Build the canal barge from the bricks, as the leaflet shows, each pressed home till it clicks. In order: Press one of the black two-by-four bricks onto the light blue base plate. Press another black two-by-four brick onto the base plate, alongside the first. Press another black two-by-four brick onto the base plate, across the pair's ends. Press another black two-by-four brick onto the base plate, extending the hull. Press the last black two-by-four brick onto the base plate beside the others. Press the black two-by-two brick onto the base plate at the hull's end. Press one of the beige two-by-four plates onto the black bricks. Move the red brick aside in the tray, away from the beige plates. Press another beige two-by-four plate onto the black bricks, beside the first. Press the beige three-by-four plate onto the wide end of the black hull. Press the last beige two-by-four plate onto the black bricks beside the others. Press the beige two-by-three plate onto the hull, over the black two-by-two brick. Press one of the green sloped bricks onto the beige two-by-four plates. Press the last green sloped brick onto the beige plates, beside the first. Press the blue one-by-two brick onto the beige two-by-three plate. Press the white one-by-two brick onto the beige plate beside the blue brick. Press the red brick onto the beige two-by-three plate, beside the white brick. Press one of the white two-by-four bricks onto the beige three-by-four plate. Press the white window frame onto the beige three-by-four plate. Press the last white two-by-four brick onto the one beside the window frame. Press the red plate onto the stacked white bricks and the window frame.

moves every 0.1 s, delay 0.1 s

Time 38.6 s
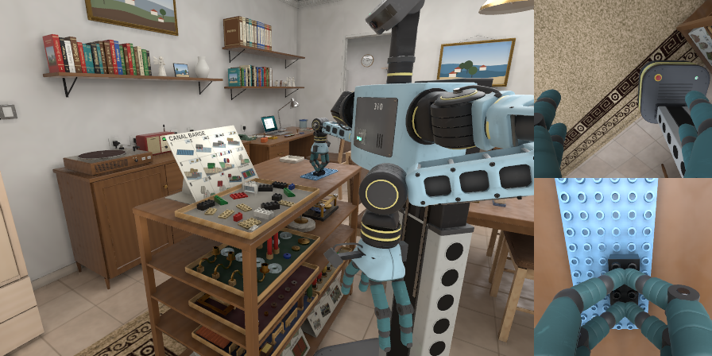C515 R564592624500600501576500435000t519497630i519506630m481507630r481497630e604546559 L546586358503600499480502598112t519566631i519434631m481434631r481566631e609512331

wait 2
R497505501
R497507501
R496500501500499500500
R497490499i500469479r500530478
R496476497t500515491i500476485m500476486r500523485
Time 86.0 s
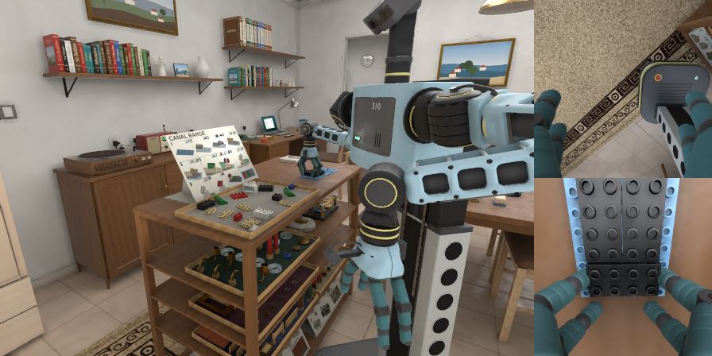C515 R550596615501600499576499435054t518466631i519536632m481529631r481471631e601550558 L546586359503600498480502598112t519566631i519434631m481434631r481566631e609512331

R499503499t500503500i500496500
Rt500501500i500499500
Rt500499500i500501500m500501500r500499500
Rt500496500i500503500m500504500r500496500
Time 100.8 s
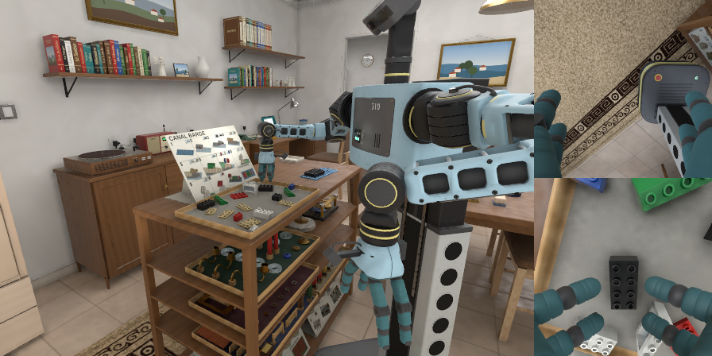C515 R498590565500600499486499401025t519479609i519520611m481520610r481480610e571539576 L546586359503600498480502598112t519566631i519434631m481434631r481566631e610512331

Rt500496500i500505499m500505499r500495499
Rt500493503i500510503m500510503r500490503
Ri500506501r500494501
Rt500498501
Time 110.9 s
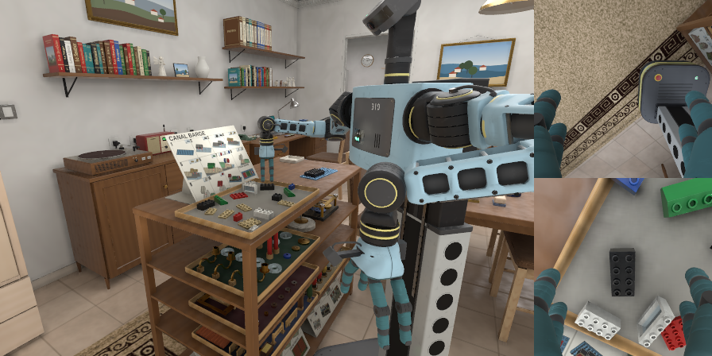C515 R498585569500600499502499400112t519436631i519564632m481564631r481436631e571537576 L546586359503600498480502598112t519566631i519434631m481434631r481566631e610512331

R499503499501499500500t500511500i500489500r500512500
R499505499t500510499i500490499m500489499r500511499
R499505498t500511500i500489500m500488500r500511500
R500505498t500511500i500489500m500488500r500512500
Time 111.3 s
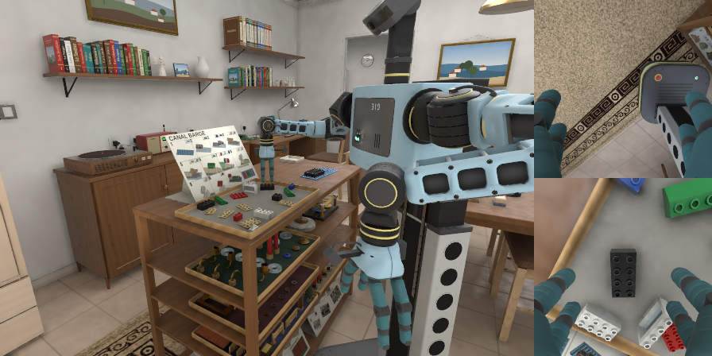C515 R498586570500600500503500400085t519450631i519551631m481551631r481450631e571537576 L546586359503600498480502598112t519566631i519434631m481434631r481566631e610512331

R500506498t500512500i500489500m500488500r500512500
R499507499t500512500i500489500m500488500r500512500
R499509499t500512500i500489500m500488500r500512500
R499513499t500505500i500489500m500495500r500505500
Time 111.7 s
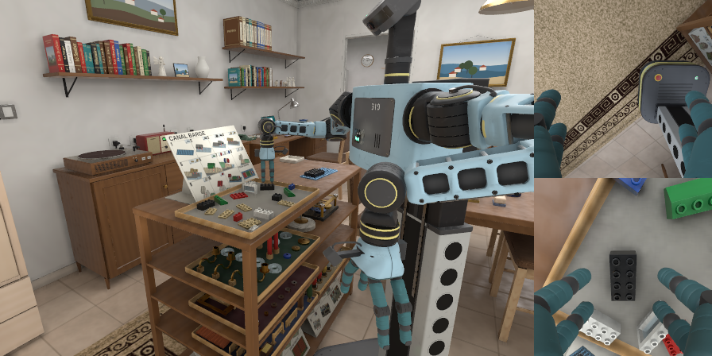C515 R498587570500600500503500400058t519465631i519539631m481537631r481463631e572537576 L546586359503600498480502598112t519566631i519434631m481434631r481566631e610512331

R499516498t500505500i500495500m500495500r500505500
R498518498t500502500i500495500m500496500r500504500
R498518498t500504499i500496499m500495499r500505499
R497518499t500501500i500499500m500499500r500501500
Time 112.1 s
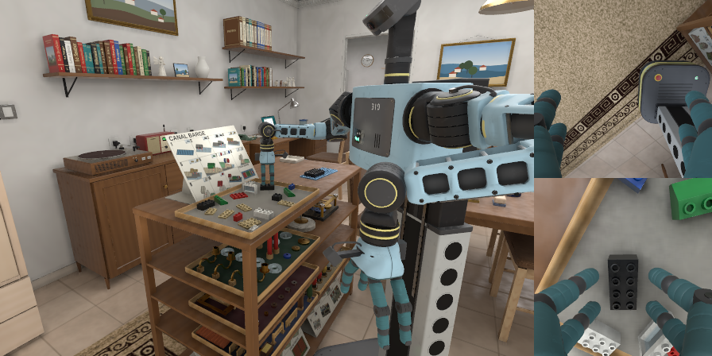C515 R498592570500600500503500400044t519470631i519531632m481530631r481470631e572538576 L546586359503600498480502598112t519566631i519434631m481434631r481566631e610512331

R498517499i500499500m500499500r500501500
R498514499
R499510499
hold
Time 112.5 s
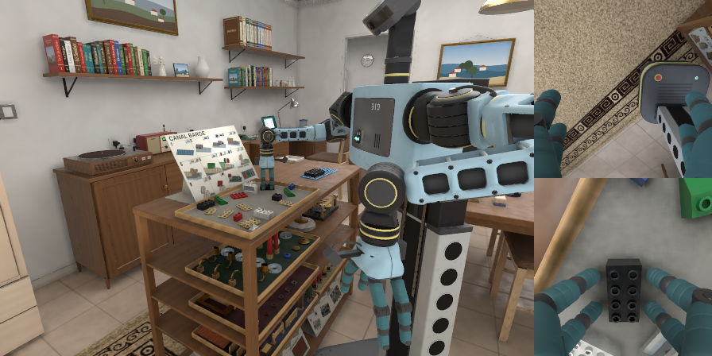C515 R498597570500600500503500400042t519471631i519530631m481529631r481471631e572538576 L546586359503600498480502598112t519566631i519434631m481434631r481566631e610512331

hold
R499502498
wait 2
Rt500505500i500495500m500495500r500505500
hold
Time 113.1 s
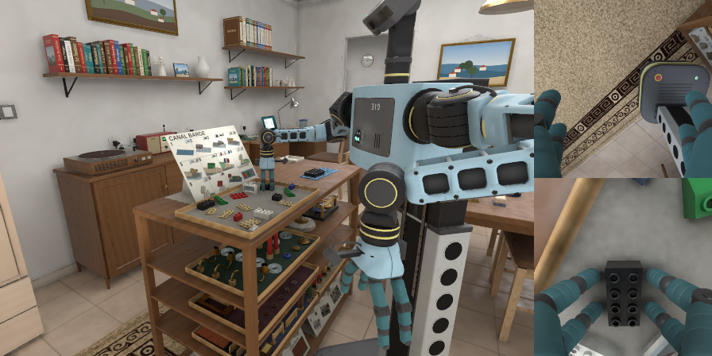C515 R498598570500600500503500400042t519471631i519529631m481529631r481471631e572539576 L546586359503600498480502598112t519566631i519434631m481434631r481566631e610512331

Rt500505500i500495500m500495500r500505500
Rt500505500i500494500m500495500r500505500
Rt500505500i500494500m500495500r500505500
Rt500502500i500498500m500499500r500502500
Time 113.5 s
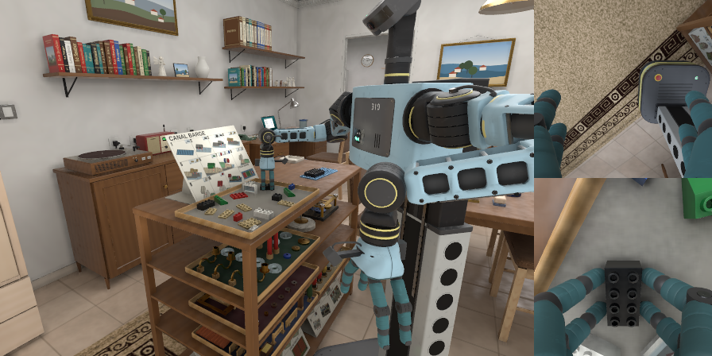C515 R498597570500600500503500400028t519478631i519523631m481523631r481477631e572539576 L546586359503600498480502598112t519566631i519434631m481434631r481566631e610512331

Rt500505498i500492498m500493498r500507498
Rt500502500i500497500m500497500r500503500
Rt500504499i500494498m500495499r500505499
Rt500507498i500490497m500491497r500509497
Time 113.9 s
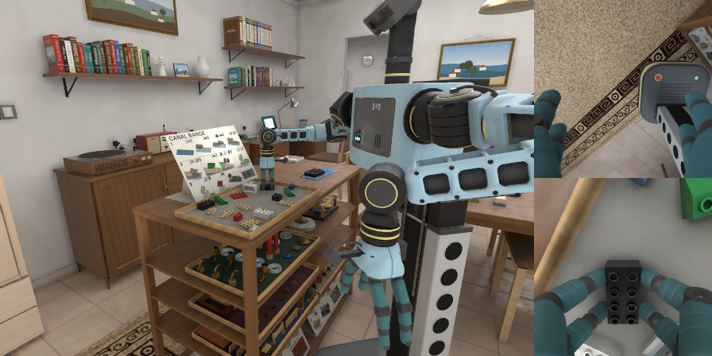C515 R498597570500600500503500400026t519479631i519521631m481521631r481479631e572538576 L546586359503600498480502598112t519566631i519434631m481434631r481566631e610512331

Ri500489497m500490497r500511497
Ri500490497
Rr500508498
hold
hold
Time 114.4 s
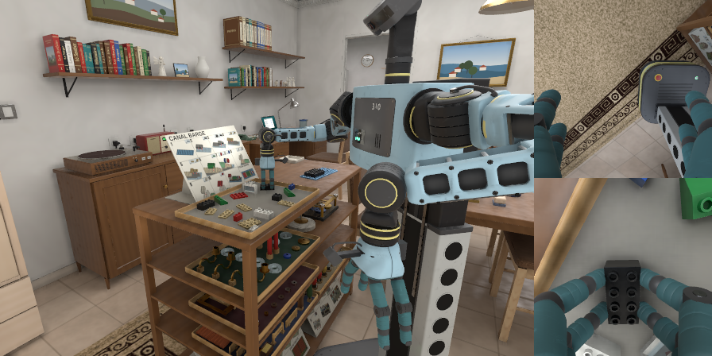C515 R498597570500600500503500400022t519481630i519519630m481519630r481481630e572539576 L546586359503600498480502598112t519566631i519434631m481434631r481566631e610512331

R498503499
R498502498
R498500498
R498498498
R498492498
R499484499500499500500
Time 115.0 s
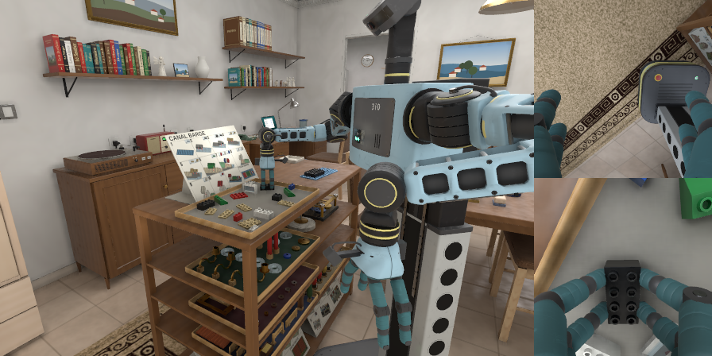C515 R498597570500600500503500400021t519481630i519518630m481518630r481481630e572539576 L546586359503600498480502598112t519566631i519434631m481434631r481566631e610512331

R502475502
R508470506500497500500
R516470516500496500500
R525473525500493499500
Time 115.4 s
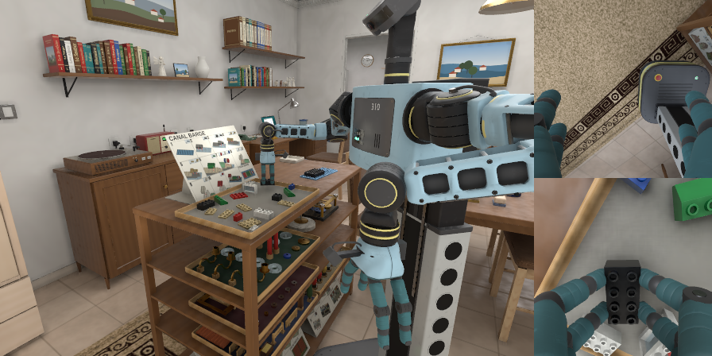C515 R499590570500600500504500400021t519481630i519518630m481518630r481481630e573538576 L546586359503600498480502598112t519566631i519434631m481434631r481566631e610512331

R533478534500491499500e535503491
R540482540501488499500
R544487543501486499500
R546490544501485499500
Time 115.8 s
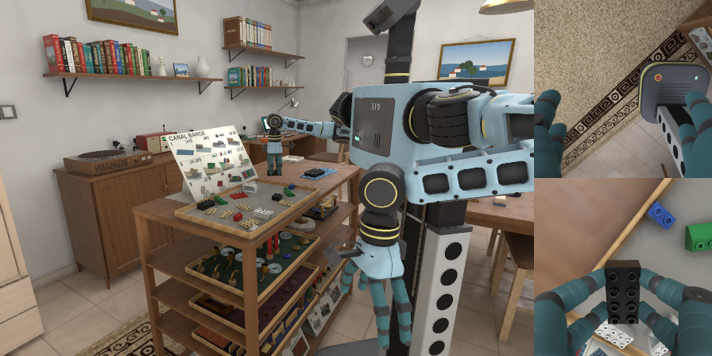C515 R508582580500600499513499401021t519481630i519518630m481518630r481481630e582539574 L546586359503600498480502598112t519566631i519434631m481434631r481566631e610512331

R547492545501484499500 L499502498
R546493545501484499500
R545494546501483499500e524503488
R545496546501483499500
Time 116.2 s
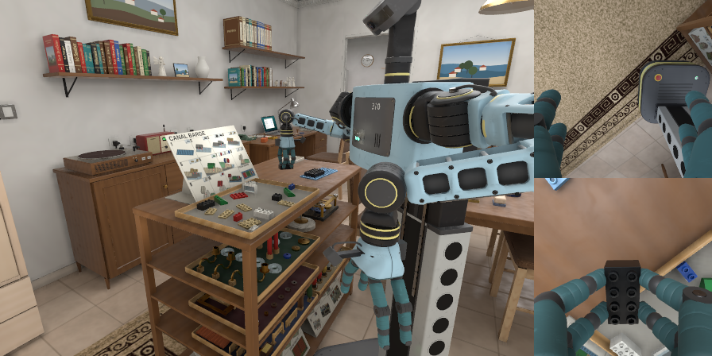C515 R522579594500600499529499404021t519481630i519518630m481518630r481481630e592539570 L546586359503600498480502598112t519566631i519434631m481434631r481566631e610512331

R545498546501483499500
R545499546501483499500e514496494
R546499547501483499500e508500495
R546499547501483499500
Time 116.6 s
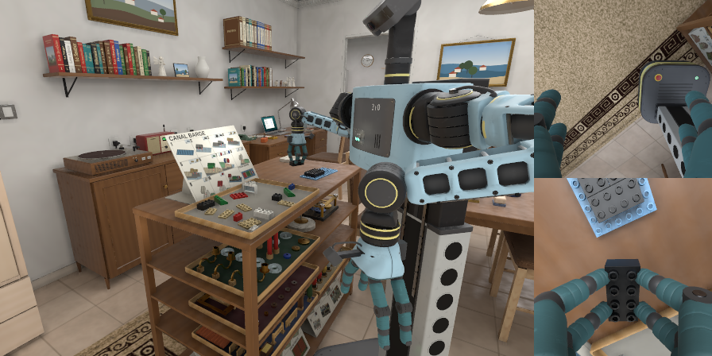C515 R536578609500600499546499411021t519481630i519518630m481518630r481481630e598539567 L546586359503600498480502598112t519566631i519434631m481434631r481566631e610512331

R546499546501483500500e502495501
R545500545501484500500e497496503
R545501545501484500500
R545503544501485499500e490494509
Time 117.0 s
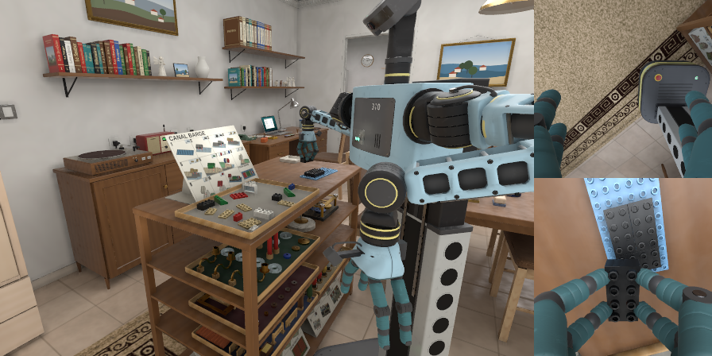C515 R550577624500600499562499421021t519481630i519518630m481518630r481481630e599539567 L546586359503600498480502598112t519566631i519434631m481434631r481566631e610512331

R543508542501487499500e486494511
R539513537501489499500
R529522528501492499500e483499509
R519529518502494499500e483505506
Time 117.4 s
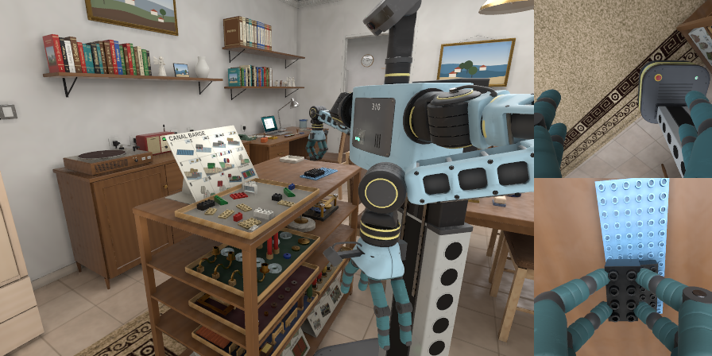C515 R563579638500600498572499431021t519481630i519518630m481518630r481481630e596537569 L546586359503600498480502598112t519566631i519434631m481434631r481566631e610512331

R509532509
R504530503
R502524499
R501516498
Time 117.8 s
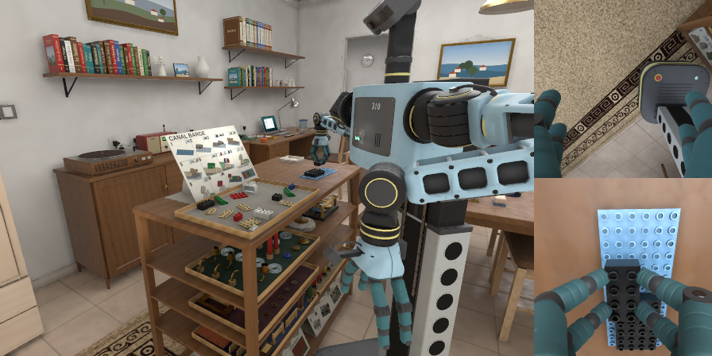C515 R568588643500600499576499435021t519481630i519518630m481519630r481481630e593540569 L546586359503600498480502598112t519566631i519434631m481434631r481566631e610512331

hold
R499504498500500500500
hold
hold
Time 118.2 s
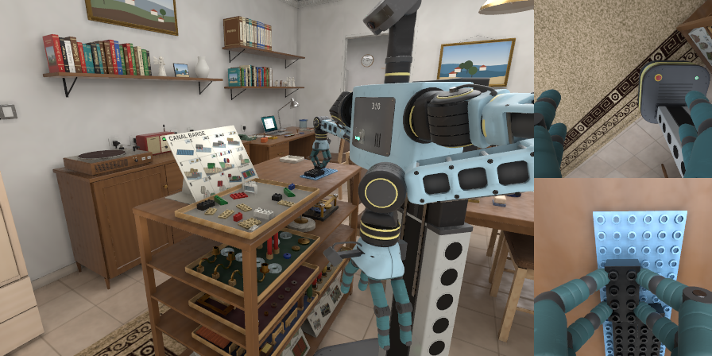C515 R568592644501600499576499435021t519481630i519518630m481519630r481481630e593541569 L546586359503600498480502598112t519566631i519434631m481434631r481566631e610512331

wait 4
R500499497
hold
hold
hold
R500501496
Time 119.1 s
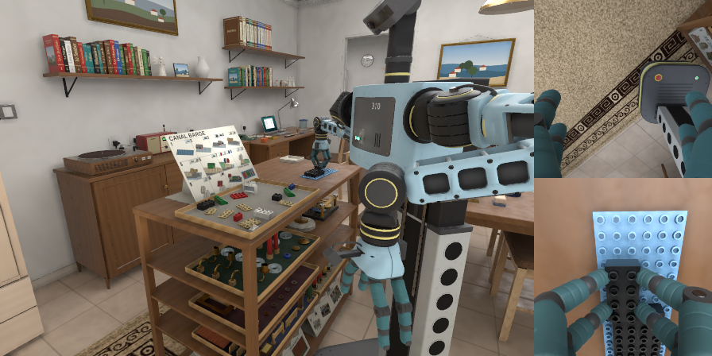C515 R569592644500600499576499435021t519481630i519518630m481519630r481481630e593541569 L546586359503600498480502598112t519566631i519434631m481434631r481566631e610512331

R500503496500500501500
R500504495499500501500
R499505495499500502500
R499505495
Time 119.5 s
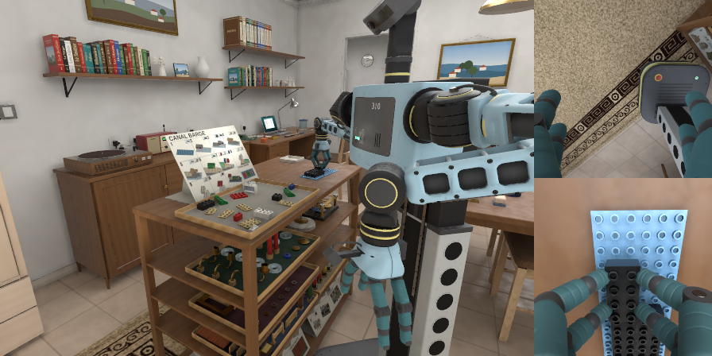C515 R569592643500600499576499435021t519481630i519518630m481519630r481481630e593541568 L546586359503600498480502598112t519566631i519434631m481434631r481566631e610512331

R499505496
R500505496
R500505497
R500505497
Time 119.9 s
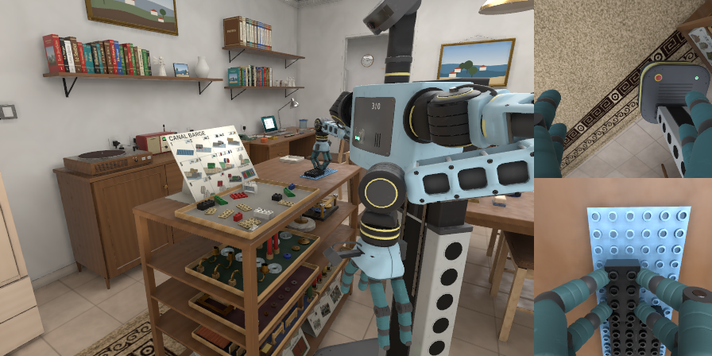C515 R569594643498600498576500435021t519481630i519518630m481519630r481481630e593542568 L546586359503600498480502598112t519566631i519434631m481434631r481566631e610512331

R499504498
hold
hold
hold
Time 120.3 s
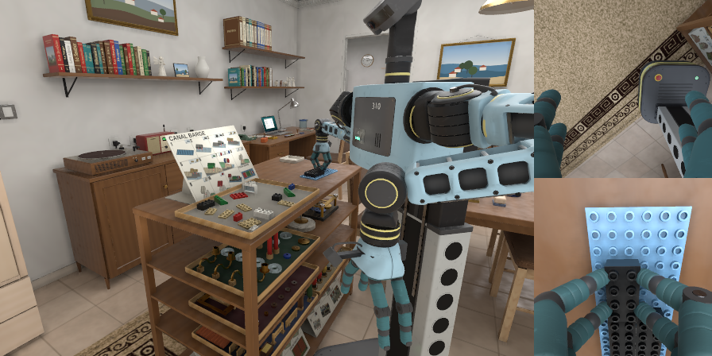C515 R569595643498600498576500435021t519481630i519518630m481518630r481481630e593542568 L546586359503600498480502598112t519566631i519434631m481434631r481566631e610512331

hold
R499501498
hold
R498501498
hold
R498502498
hold
R499502498
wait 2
R498502499
hold
R497502499
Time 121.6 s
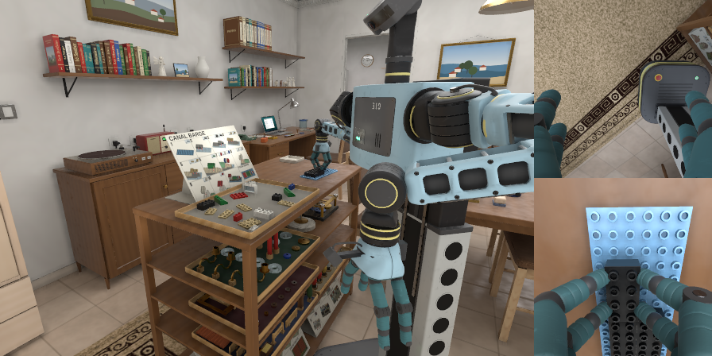C515 R569595643498600498576500435021t519482630i519518630m481519630r481481630e593542568 L546586359503600498480502598112t519566631i519434631m481434631r481566631e609512331

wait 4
R498503498i500491497m500491497r500509497
R498505497t500506498i500490497
R498508497
R498511497
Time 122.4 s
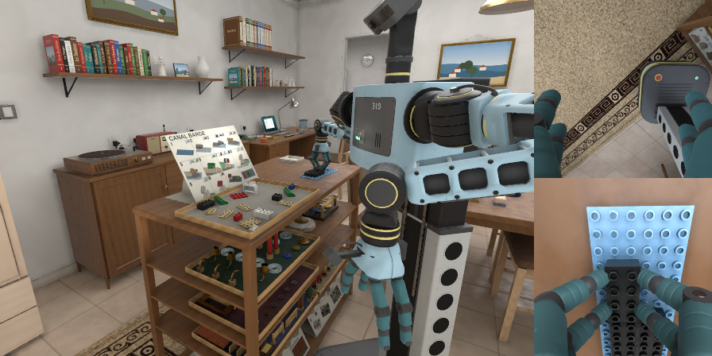C515 R568595643499600498576500435021t519482630i519518630m481518630r481482630e592542568 L546586359503600498480502598112t519566631i519434631m481434631r481566631e609512331

R498512498m500490497r500509497
R498512498t500507499i500489497m500489497r500510497
R498512498t500508498i500487496m500488496r500512496
R498512498t500509498m500487496r500513496
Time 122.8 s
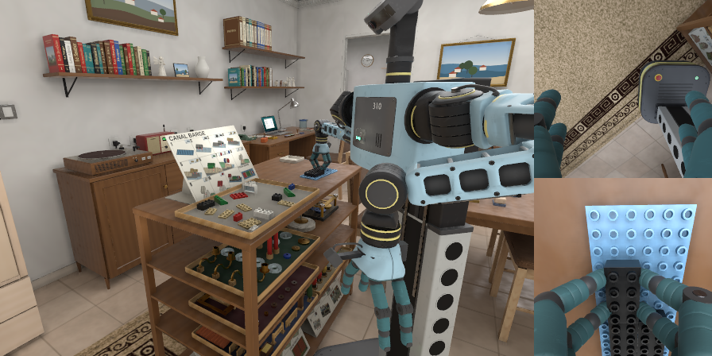C515 R568596643499600499576500435021t519482630i519518630m481518630r481482630e592542569 L546586358503600498480502598112t519566631i519434631m481434631r481566631e609512331

R498512498m500488496r500512496
R498513498t500508498i500488496
Rt500507498m500489497r500511497
R498514498i500489497m500490497r500510497
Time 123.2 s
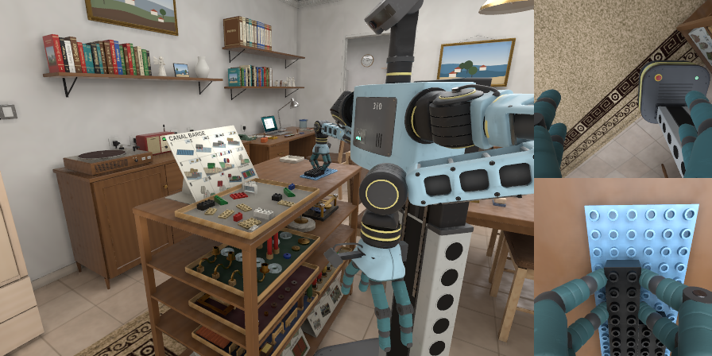C515 R568597643499600499576500435020t519482630i519518630m481518630r481482630e591542569 L546586358503600498480502598112t519566631i519434631m481434631r481566631e609512331

hold
R498515498i500488497m500489497r500511497
Rt500508498i500487496m500487496r500512496
Rr500513496
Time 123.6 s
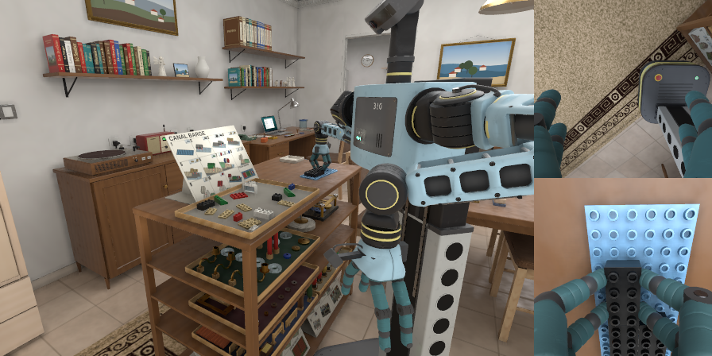C515 R568597643499600499576500435020t519482630i519518630m481519630r481482630e591542569 L546586358503600499480502598112t519566631i519434631m481434631r481566631e609512331

R499515498i500486496
Rm500486496
Rt500509498
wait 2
R498506500499500500500t500504499i500493498m500493498r500507498
R498509499t500500499i500499500m500499500r500500499
R499507499t500498500i500502500m500502500r500498500
R499505498t500495500i500504500m500504500r500495500
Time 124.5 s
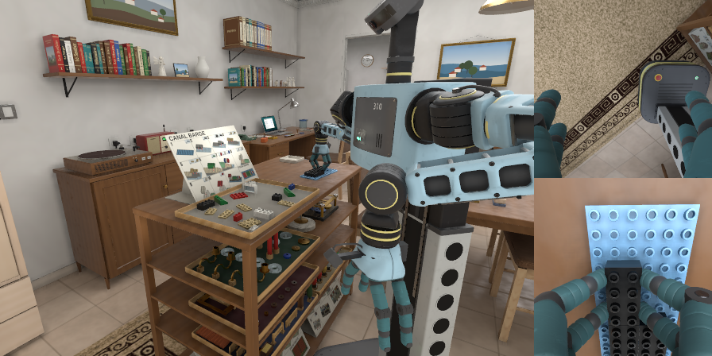C515 R568597643499600499576500435021t519482629i519519629m481520630r481482629e591542569 L546586359503600498480502598112t519566631i519434631m481434631r481566631e609512331

R499504498t500490501i500509501m500508501r500491501
R499502498t500487502i500511502m500511502r500489502
Rt500487503i500513503m500512502r500488502
R499501497t499489502i500512503m500511502
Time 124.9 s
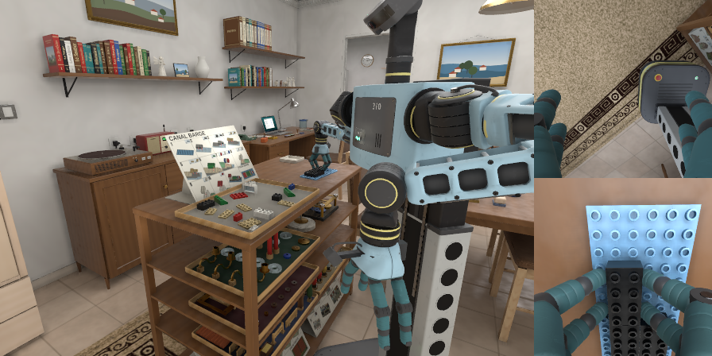C515 R568597643499600499576500435031t519476629i519523629m481523630r481475630e592542569 L546586359503600498480502598112t519566631i519434631m481434631r481566631e609512331

R500500496t499498501i500513503m500511502r500498501
R500498496t500502500i500513502r500502500
R500494496t500504500i500512502m500499500
R499488497i500500501m500496500
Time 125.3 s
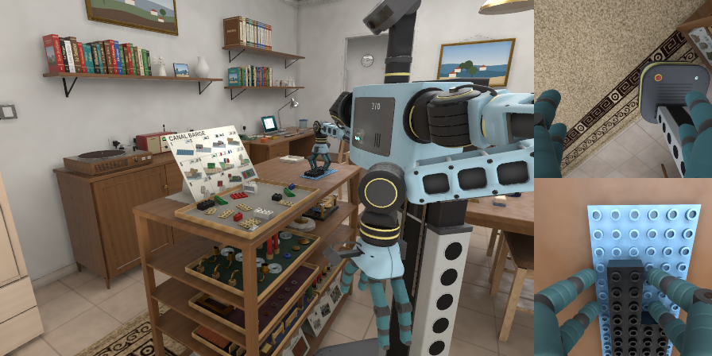C515 R568597643499600499576500435048t518468631i519533631m481534632r481469632e592542568 L546586359503600498480502598112t519566631i519434631m481434631r481566631e610512331

R498482497i500495500m500495500
R496477496i500493499
R492474492i500495499
R487472486
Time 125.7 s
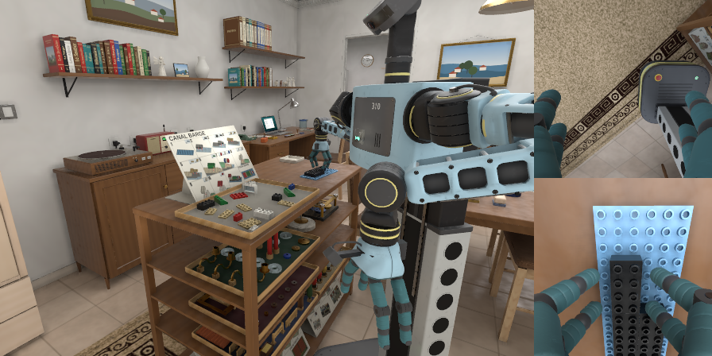C515 R568592643499600499576500435045t518471631i519532632m481530632r481471631e593541569 L546585359503600498480502598112t519566631i519434631m481434631r481566631e610512331

R479474479i500498500e500500500
R472477471
R464481465
R459484460
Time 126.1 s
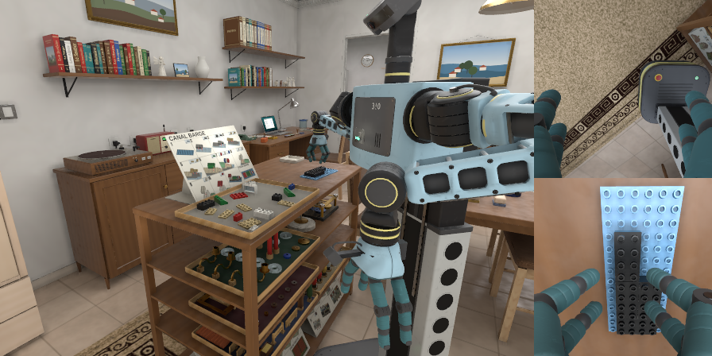C515 R563584638499600499576500435043t518471631i519529631m481530632r481471631e595541568 L546585359503600498480502598112t519566631i519434631m481434631r481566631e610512331

R455487456499499500500
R452489452
R451492450e489512498
R451495450499499500500e491507500
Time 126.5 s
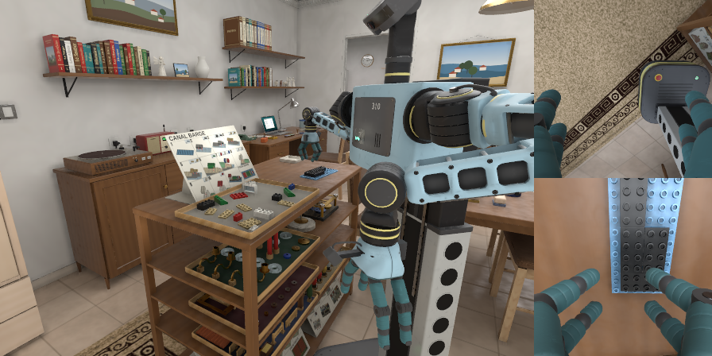C515 R548578624499600500577500436042t518471631i519529631m481530632r481471631e595545565 L546585359503600498480502598112t519566631i519434631m481434631r481566631e610512331

R450498450e492501503
R450499450499499500500
R449500449499498500500
R449500448e486494511
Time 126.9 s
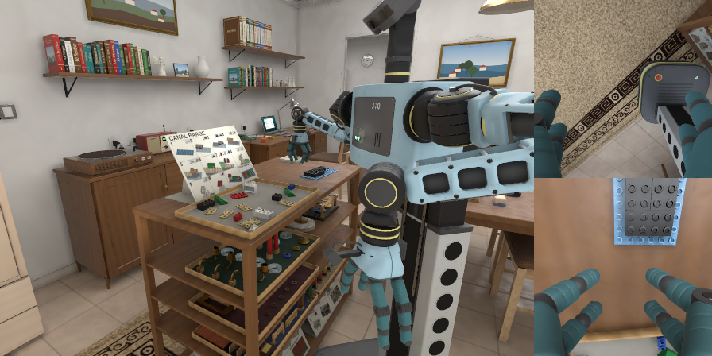C515 R533577609500600500577500436042t518471631i519529631m481530632r481471631e592546566 L546586359503600498480502598112t519566631i519434631m481434631r481566631e609511331

R449500449
R450500449499499500500t500501500m500499500
R450501450498499500500
R450502450
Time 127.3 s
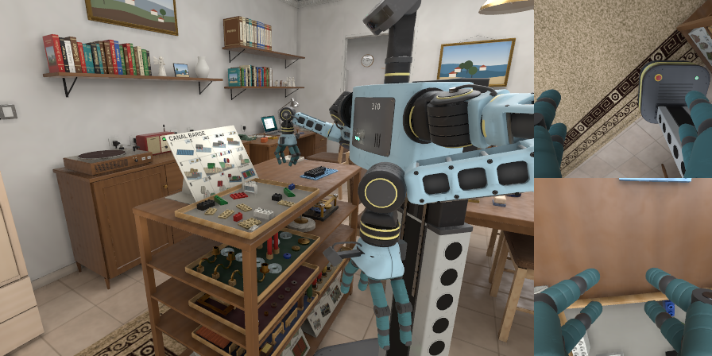C515 R519577595500600500578500437042t518471631i519529631m481530632r481471631e587545569 L546586359503600498480502598112t519566631i519434631m481434631r481566631e610512331

R449502451499499500500e470486515
R448502451e468478517
R449502451499498500500
R449502451i500499500r500501500
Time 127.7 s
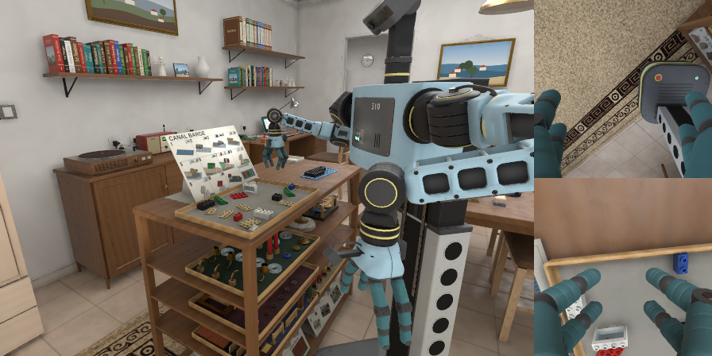C515 R502577578501600499579499438041t518472631i519529631m481529632r481471631e573539576 L546586359503600498480502598112t519566631i519434631m481434631r481566631e610512331

R450503451
R449504451499499501500
R449505450
R448505450500499501500
